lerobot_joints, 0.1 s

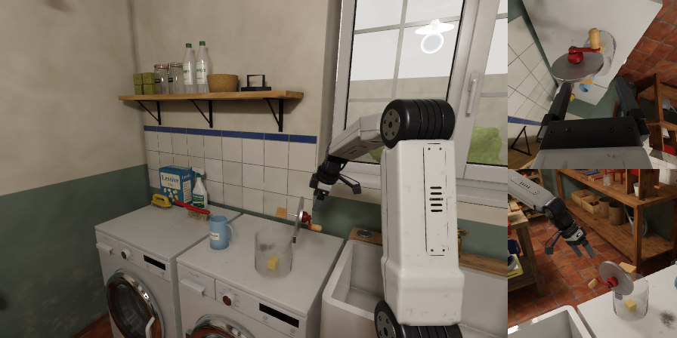R joints 58 9 104 14 45 -85, 390 -388 342, 35 -24 -91, -27 90 -34, 68. Camera 158 400 647, 50 -83 -24, -86 -52 0
{"j1.pos": 58.1, "j2.pos": 8.8, "j3.pos": 103.7, "j4.pos": 14.1, "j5.pos": 45.4, "j6.pos": -85.5, "grip.pos": 99}

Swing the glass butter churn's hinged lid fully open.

{"j1.pos": 58.0, "j2.pos": 8.2, "j3.pos": 103.2, "j4.pos": 13.9, "j5.pos": 46.6, "j6.pos": -85.0, "grip.pos": 99}
